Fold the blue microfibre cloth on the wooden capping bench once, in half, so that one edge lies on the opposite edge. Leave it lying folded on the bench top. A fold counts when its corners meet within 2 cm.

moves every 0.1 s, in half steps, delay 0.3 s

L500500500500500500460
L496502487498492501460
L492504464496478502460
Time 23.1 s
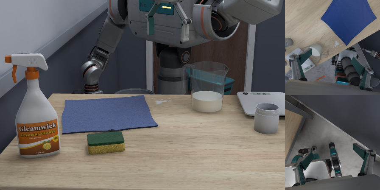C518 R435680692500600500435500576144e435624776 L514556583500600500434500575144e595505563

L484514434493462503460
L478528408488448503460
L473546393487438504460
L470564388487434504460
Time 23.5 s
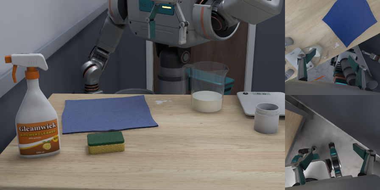C518 R435680692500600500435500576144e435624776 L513557578499600498427501568103e595506562

L471580390485432505466
L474594395485434505500
L475604406485434505500
L478614417485436505500
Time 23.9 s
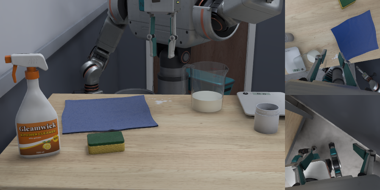C518 R435680692500600500435500576144e435624776 L508565562499600492409502542042e593509560

L481616434485440505500
L486610449487448504500
L491592467491462504500e478530486
L494572478
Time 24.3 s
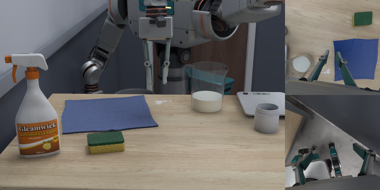C518 R435680692500600500435500576144e435624776 L504582546502599484400502505029e588515556

L497548488
L498526496
hold
hold
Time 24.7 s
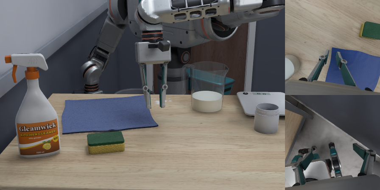C518 R435680692500600500435500576144e435624776 L503597540504598480401501484029e584521554

hold
hold
L495512498
L490530498
L488540497
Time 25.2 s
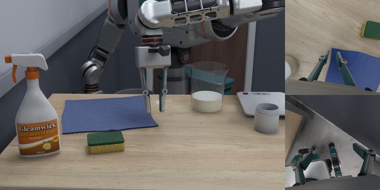C518 R435680692500600500435500576144e435624776 L503599540503598480401500484029e584522553

L493538499
L496526500
L500516500
L500510500
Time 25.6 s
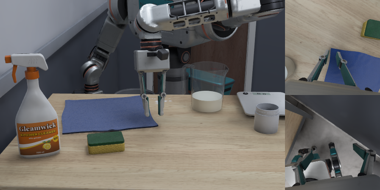C518 R435681692500600500435500576144e435624776 L501604540503598480401500484029e581524552

L500508500
L502506499
hold
hold
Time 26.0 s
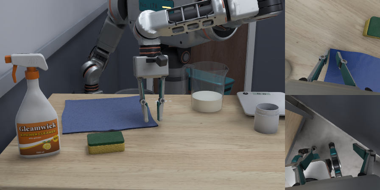C518 R435680692500600500435500576144e435624776 L501607540503598480401500484029e581525552

hold
L500502500
L500506500
L499510498
L499512498
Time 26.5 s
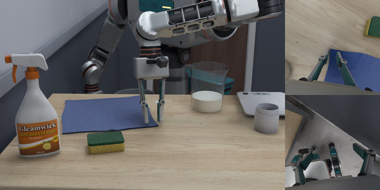C518 R435680692500600500435500576144e435624776 L501607540503598480401500484029e581525552

L499510498
hold
hold
L502506499500500500471
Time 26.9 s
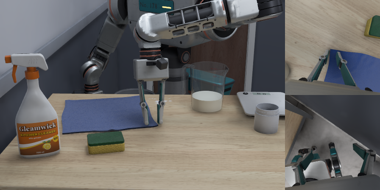C518 R435680692500600500435500576144e435624776 L501609540503598480401500484029e581526552

hold
L502508499
hold
hold
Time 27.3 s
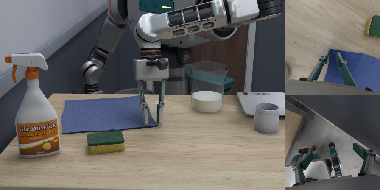C518 R435681692500600500435500576144e435624776 L501609540503598480401499484029e581526552

L503504501499500498500
hold
hold
L500506500
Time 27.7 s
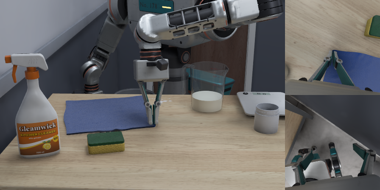C518 R435680692500600500435500576144e435624776 L501609540503598480401499484003e581526552

hold
L500502500
L497488499
L490470498
L478446495500504500500
L466426494
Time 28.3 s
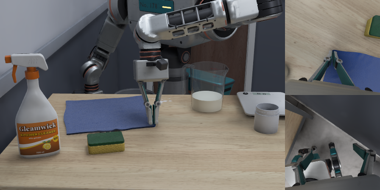C518 R435680692500600500435500576144e435624776 L501609540503598479401500484003e581526552

L451408490500506500500
L438398487499506498500
L427394486499508498500
L420398485
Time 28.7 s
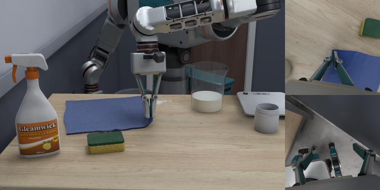C518 R435680692500600500435500576144e435624776 L498602539503598479401500485003e579523552

L412404483500508500500
L406416481
L405432483500508500500
L413450484
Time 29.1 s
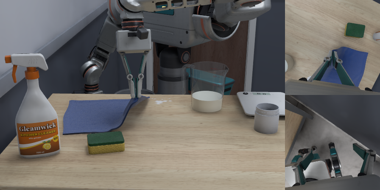C518 R435680692500600500435500576144e435624776 L487585537503598479401500489003e569514555

L430466487498506501500
L446478488
hold
L485496496
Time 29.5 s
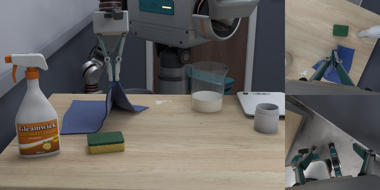C518 R435680692500600500435500576144e435624776 L471572534503598480400501492003e553508559

hold
hold
hold
hold
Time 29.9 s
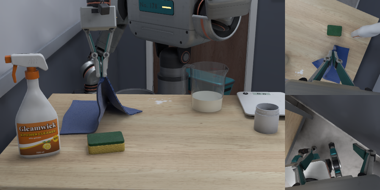C518 R435680692500600500435500576144e435624776 L464569533502598479400500494003e546507561

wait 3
L482518495
L464538491500502500500
L444562485
L435576480500504500500
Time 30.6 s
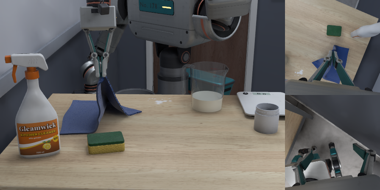C518 R435680692500600500435500576144e435624776 L464570532502598479400500494003e546507561

L433584481
L434588483
L437594484498504501500
L441594484
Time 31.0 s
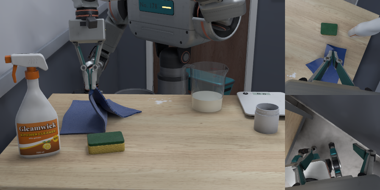C518 R435680692500600500435500576144e435624776 L455579530502598480400501495003e538512561

L451590486
L463580489
L474564492499502503500
L482548495
